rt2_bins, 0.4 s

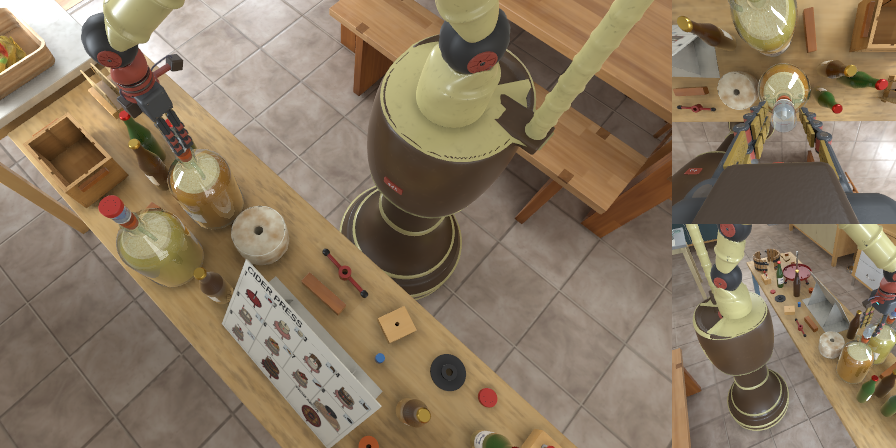R 526 -397 375, 0 0 -100, 1 -100 0, 50. Base. Camera 669 226 1191, -27 -25 -93, -68 74 0

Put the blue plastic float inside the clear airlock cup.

0 127 133 160 128 128 128 158 128 128 128
